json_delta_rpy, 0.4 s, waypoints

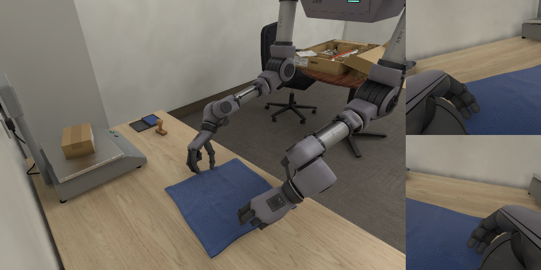R 513 -138 39, 12 48 -87, 99 -7 10, 41, tips 15 19 125, 23 74 125, 5 74 125, -11 40 66, -27 38 59. L 532 127 40, 7 -49 -87, -99 4 -10, 41, tips 15 -18 125, 23 -74 125, 5 -75 125, -11 -40 66, -27 -38 60. Base. Camera 924 544 649, -45 -74 -51, -83 55 -7

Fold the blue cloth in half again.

{"right": {"position": {"x": 2.1, "y": 0.1, "z": -19.3}, "rotation": {"roll": -0.4, "pitch": -0.6, "yaw": -0.2}, "thumb": {"thumb_x": 0.1, "thumb_y": 0.1, "thumb_z": -0.8}, "index": {"index_x": -0.3, "index_y": 0.1, "index_z": 0.0}, "ring": {"ring_x": -0.2, "ring_y": 0.0, "ring_z": 0.1}, "little": {"little_x": 0.4, "little_y": 0.1, "little_z": 0.1}}, "left": {"position": {"x": 2.7, "y": 2.2, "z": -19.1}, "rotation": {"roll": 0.2, "pitch": -0.5, "yaw": 0.0}, "thumb": {"thumb_x": 0.1, "thumb_y": 0.8, "thumb_z": 0.0}, "index": {"index_x": -0.3, "index_y": 0.5, "index_z": 0.0}, "ring": {"ring_x": -0.2, "ring_y": 0.0, "ring_z": -0.2}, "little": {"little_x": 0.4, "little_y": -0.1, "little_z": -0.6}}}
